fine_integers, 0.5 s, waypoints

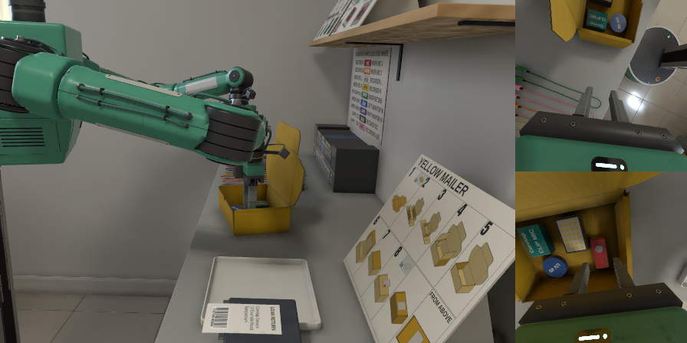R 571 -57 71, 0 0 -100, -1 -100 0, 44. L 608 257 185, -9 -26 -96, -100 2 9, 30. Base. Camera 278 -1143 457, 27 93 -25, 96 -27 3
57099,-5678,7080,-31395,173,-18,4390,60753,25675,18526,20377,-20445,1777,3044,0,0,0

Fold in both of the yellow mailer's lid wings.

58664,-9439,14938,-30187,-6222,-316,3988,60750,25718,18519,20389,-20453,1768,3044,-1,0,0
